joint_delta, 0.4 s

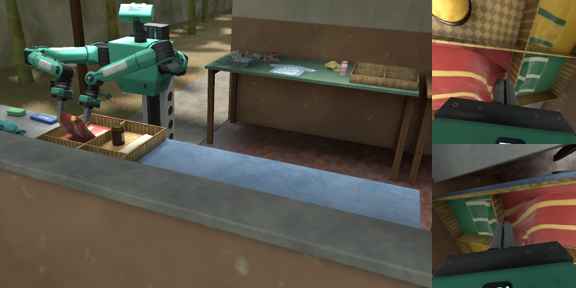R joints 95 36 -93 106 74 -78 -18, 632 -118 162, 38 7 -92, -93 1 -38, 3. L joints 114 19 -119 103 85 -58 -6, 619 23 143, 37 -8 -92, 93 -1 37, 2. Torso joints 554. Base. Camera 2147 1338 903, -84 -34 -41, -39 92 2

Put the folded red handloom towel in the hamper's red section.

R483485473460465543489499 L470484480458469527494501 B500500500
